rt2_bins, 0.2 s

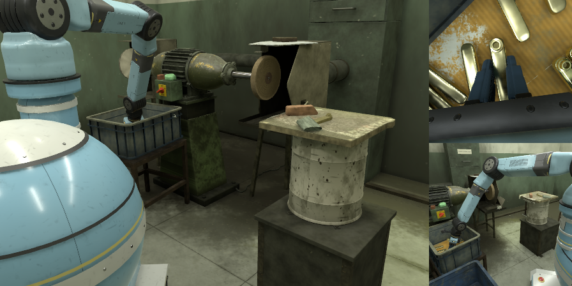R 945 -44 417, 38 19 -91, 44 -90 0, 21. Camera -789 -436 964, 95 -1 -32, -2 -100 -2

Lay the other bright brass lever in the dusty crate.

0 129 129 121 128 128 128 255
